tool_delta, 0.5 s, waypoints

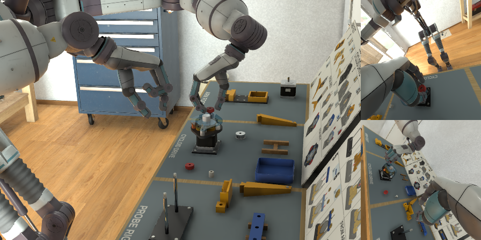R -78 438 1179, 29 95 -14, 86 -19 48, 10, tips 21 36 153, 24 79 155, 9 55 93. L 70 576 1547, 0 100 -2, 98 1 19, 27, tips 21 -34 153, 34 -82 154, 9 -81 154. Base. Camera 691, -1 37 93, 100 4 0

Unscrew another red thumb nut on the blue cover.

R500500499500500500500t500500500i500500500m500500500 L499501499500503622499t500500500i500501500m500501500 B500500500
